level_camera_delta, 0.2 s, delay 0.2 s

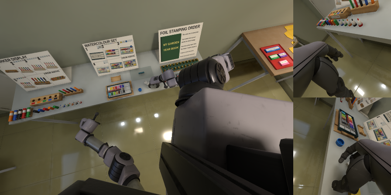R 65 845 386, 0 100 -4, -99 1 12, 29, tips 15 16 124, 23 76 126, 5 44 74, -11 40 66, -27 37 59. L -449 828 59, 0 100 0, 98 0 -19, 96, tips 15 12 123, 26 -105 124, 5 -106 125, -16 -106 122, -40 -102 103. Base. Camera 888, 0 95 31, 100 0 0

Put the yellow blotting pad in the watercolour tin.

R505500521502547500499t500501500i500500500m500500500r500500500l500500500 L500500500 B500500500
